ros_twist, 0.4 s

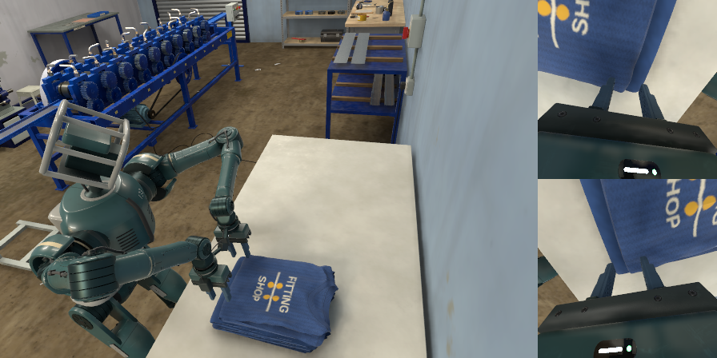R 412 -82 920, 17 0 -99, 99 -2 17, 44. L 416 96 920, 18 0 -98, -98 2 -18, 43. Base. Camera 787 -660 1817, -25 77 -58, 96 26 -7

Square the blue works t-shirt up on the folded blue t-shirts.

right_twist: {linear: {x: 0.015, y: -0.002, z: -0.050}, angular: {x: -0.01, y: -0.07, z: 0.00}}
right_gripper: {position: 0.044}
left_twist: {linear: {x: 0.015, y: 0.001, z: -0.050}, angular: {x: -0.01, y: -0.05, z: 0.00}}
left_gripper: {position: 0.043}
cmd_vel: {linear: {x: -0.001, y: 0.000}, angular: {z: 0.000}}
